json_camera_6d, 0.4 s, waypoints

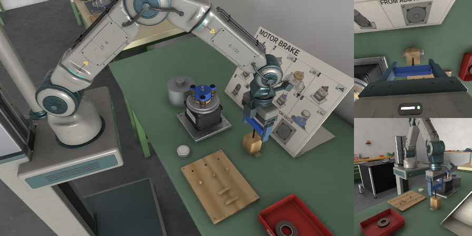R 256 33 842, 8 71 70, 43 61 -66, 84. Base. Camera 737, -8 -71 -70
{"arm": {"position": [0.256, 0.033, 0.842], "rotation": [0.898, -0.354, 0.260, 0.432, 0.609, -0.665], "gripper": 0.084}, "base": [0.000, 0.000, 0.000]}

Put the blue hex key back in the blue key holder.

{"arm": {"position": [0.256, 0.033, 0.842], "rotation": [0.898, -0.355, 0.260, 0.433, 0.609, -0.665], "gripper": 0.100}, "base": [0.000, 0.000, 0.000]}
